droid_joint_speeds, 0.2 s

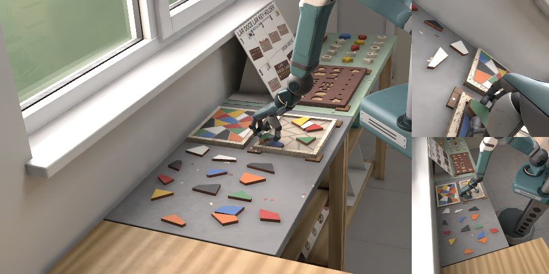R joints -32 51 116 -24 3, 490 290 24, -1 3 -100, 87 50 0, 14, tips 17 27 107, 18 66 108, 6 44 66. Torso joints 661. Base. Camera -1030 974 866, 85 -28 -44, -34 -94 -8

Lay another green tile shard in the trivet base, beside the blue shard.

[0.00, 0.03, -0.01, -0.02, 0.00, 0.90, 0.000, 0.000, 0.000, 0.000, 0.000, 0.000, 0.000, 0.000, 0.000, 0.000, 0.000, 0.000, 0.00]
